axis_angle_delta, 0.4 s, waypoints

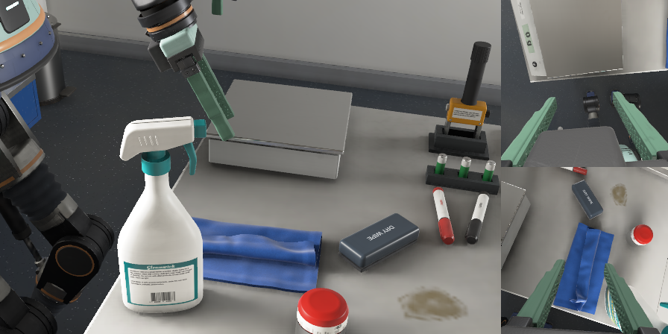R 532 -151 206, 47 4 -88, 25 -96 9, 56. L 447 157 268, 0 0 -100, 0 -100 0, 80. Camera 725 -877 611, -18 83 -54, 97 23 3

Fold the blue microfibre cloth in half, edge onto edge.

right position: 2.0 1.6 -9.5; rotation: 0.01 -0.75 -0.66 17.7; gripper: 1.4
left position: 0.0 0.0 0.0
